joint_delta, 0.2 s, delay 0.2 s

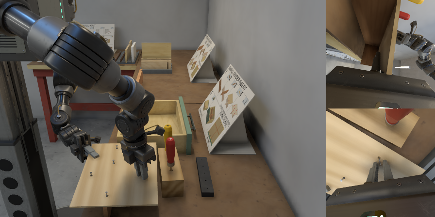R joints 76 40 -124 101 -41 -19 -81, 451 -283 903, 10 10 -99, 71 -70 0, 15. L joints -4 -1 -79 63 36 24 -78, 272 -172 888, 68 -73 0, 0 0 100, 5. Torso joints 941. Base. Camera 530 -995 1469, -1 91 -42, 100 2 0

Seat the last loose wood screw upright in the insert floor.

R498499499495503503492496 L500499500499500500500495
